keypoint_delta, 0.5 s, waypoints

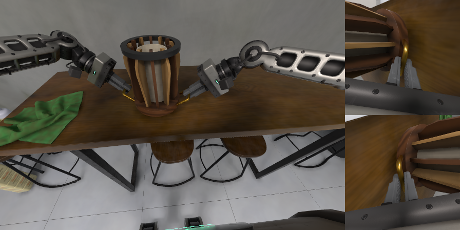R 57 264 340, -74 67 9, -66 -74 8, 10. L -174 263 372, 73 67 -11, -67 74 9, 10. Base. Head -5 48. Camera 485, 0 74 67, 100 0 0

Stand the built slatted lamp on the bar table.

R501514550494493501507507500 L498514550507493499495507501
